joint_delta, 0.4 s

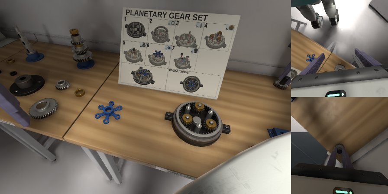R joints -52 95 53 40 -89 93 -132, 286 -777 893, 0 0 -100, 100 -6 0, 19. L joints 121 43 -96 108 116 -98 65, 400 180 1029, 0 0 -100, 0 100 0, 128. Torso joints 295. Base. Head -27 46. Camera 142 -36 1265, 62 -31 -72, -45 -89 0

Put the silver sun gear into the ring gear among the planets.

R565481520551435553526481 L500502500501500500500500 B500500500
